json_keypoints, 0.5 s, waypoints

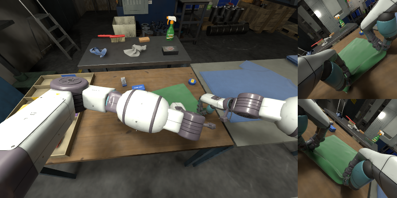R 547 -354 844, 10 2 -99, 94 33 10, 0, tips 22 43 154, 31 63 155, 6 63 154. L 505 -182 848, 11 2 -99, -99 1 -11, 0, tips 22 -46 153, 29 -68 154, 6 -66 153. Base. Head -6 50. Camera 205 -8 1406, 63 -6 -77, -10 -100 0
{"right": {"points": [534.3, -356.3, 963.8, 537.2, -357.4, 843.4, 556.0, -350.8, 845.4], "thumb": [21.6, 42.8, 154.0], "index": [30.7, 62.7, 155.0], "middle": [6.1, 63.4, 154.2]}, "left": {"points": [492.0, -184.5, 967.0, 495.0, -181.9, 846.6, 515.3, -182.2, 848.8], "thumb": [21.8, -46.2, 152.8], "index": [28.7, -67.7, 154.2], "middle": [5.6, -66.4, 152.9]}, "base": [0.0, 0.0, 0.000], "head": [-0.099, 0.881]}

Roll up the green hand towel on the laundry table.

{"right": {"points": [577.0, -347.9, 976.0, 549.2, -354.0, 859.0, 567.9, -347.5, 855.9], "thumb": [24.7, 74.7, 141.2], "index": [28.9, 43.0, 145.5], "middle": [6.5, 54.7, 149.6]}, "left": {"points": [539.5, -178.1, 972.9, 511.0, -180.2, 855.9, 530.8, -180.4, 852.8], "thumb": [25.1, -73.3, 141.8], "index": [29.1, -50.6, 146.9], "middle": [6.3, -60.7, 150.0]}, "base": [-0.1, 0.0, 0.000]}
